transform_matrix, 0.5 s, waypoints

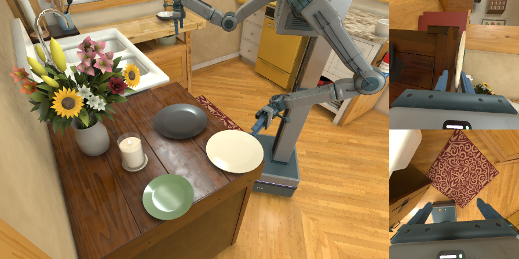R 725 -240 1084, 0 0 -100, 0 -100 0, 110. L 178 495 926, 49 85 -21, 11 18 98, 30. Camera 277 1290 1646, 16 -71 -68, -98 -22 -1
right matrix: 1.000 0.000 0.000 0.725 0.000 -1.000 -0.002 -0.240 0.000 0.002 -1.000 1.084; gripper: 0.110
left matrix: -0.865 0.110 0.489 0.178 0.501 0.182 0.846 0.495 0.004 0.977 -0.213 0.926; gripper: 0.030

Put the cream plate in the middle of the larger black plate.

right matrix: 1.000 0.000 0.001 0.725 0.000 -1.000 -0.001 -0.239 0.001 0.001 -1.000 1.084
left matrix: -0.866 0.110 0.489 0.204 0.501 0.182 0.846 0.539 0.004 0.977 -0.213 0.923
